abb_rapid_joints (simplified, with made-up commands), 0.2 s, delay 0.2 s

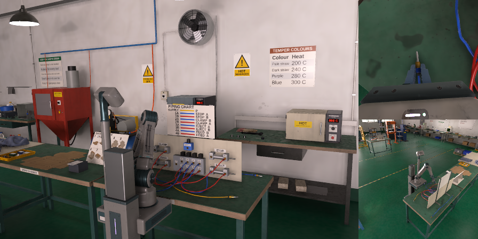R joints -11 24 41 141 -117 22 122, 362 303 844, 40 30 -87, 60 -80 0, 13. Torso joints 455. Base. Camera -1316 -1062 1625, 85 50 -16, 50 -87 -3
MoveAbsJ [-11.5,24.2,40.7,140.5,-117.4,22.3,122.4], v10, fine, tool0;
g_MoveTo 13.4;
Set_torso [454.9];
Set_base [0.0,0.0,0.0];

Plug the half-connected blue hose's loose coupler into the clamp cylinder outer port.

MoveAbsJ [-12.3,13.7,38.8,136.2,-78.9,16.6,90.0], v300, fine, tool0;
g_MoveTo 0.3;
Set_base [0.1,0.0,0.0];
